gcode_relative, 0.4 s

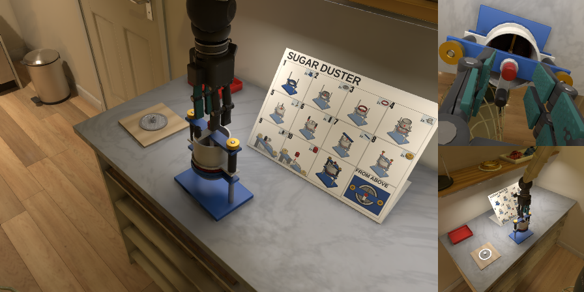R 530 -435 242, -1 0 -100, -52 -86 0, 44. Base. Camera -46 -655 680, 72 25 -65, 33 -94 0

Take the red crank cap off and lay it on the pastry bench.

G91 G1 X0.8 Y1.3 Z-18.5
